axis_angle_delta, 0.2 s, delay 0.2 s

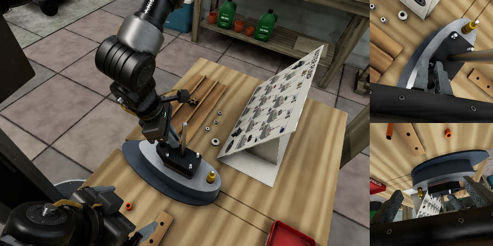R 466 -8 992, 17 56 -81, -96 29 0, 110. L 479 212 946, 42 12 -90, 27 -96 0, 12. Base. Camera 602 -128 1468, -18 61 -77, 94 34 5

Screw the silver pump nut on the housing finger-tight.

right position: 0.0 0.1 0.0
left position: 0.1 -0.1 0.0; rotation: 0.00 0.00 -1.00 19.0; gripper: 0.0
base: 0.0 0.0 0.0
